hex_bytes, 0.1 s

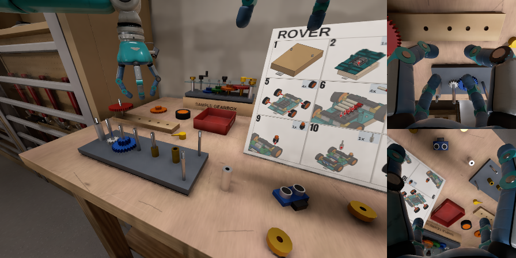R 120 -44 161, 0 100 0, -85 0 53, 126, tips 0 -73 123, 72 0 123, 0 72 123, -72 0 123. L -152 89 406, 0 100 -1, 93 0 36, 46, tips 0 30 123, 30 0 123, 0 -30 123, -29 0 123. Base. Head 32 27. Camera 203, 0 45 89, 100 0 0

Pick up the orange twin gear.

8008008008008008000008008008008008008008008008008008008008CA85580B800800800A25800800800800800800800800800800800800800800800800800
